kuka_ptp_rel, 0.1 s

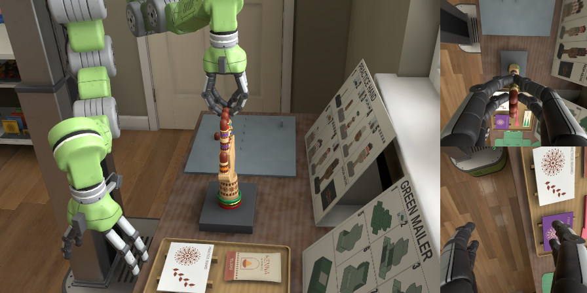R joints 72 -16 61 72 108 162 47, 200 -564 135, 0 1 -100, 98 -20 -1, 126, tips 18 -74 147, 18 74 147, -18 74 147, -18 -74 147. L joints -53 27 68 20 114 155 -14, 401 -229 286, 0 0 -100, 100 0 0, 0, tips 19 5 146, 18 -7 146, -18 -14 146, -18 14 146. Torso joints 670. Base. Camera 533 -1164 771, -14 84 -53, 99 13 -5

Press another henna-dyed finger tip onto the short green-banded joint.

L: PTP_REL {A1 0.06, A2 -0.16, A3 0.01, A4 0.13, A5 0.06, A6 -0.06, A7 0.00}
L: SET_thumb({thumb_x 0.0, thumb_y -2.4, thumb_z -1.6})
L: SET_index({index_x 0.0, index_y 3.4, index_z -1.9})
L: SET_middle({middle_x 0.0, middle_y 3.7, middle_z -1.9})
L: SET_ring({ring_x 0.0, ring_y -3.7, ring_z -1.8})
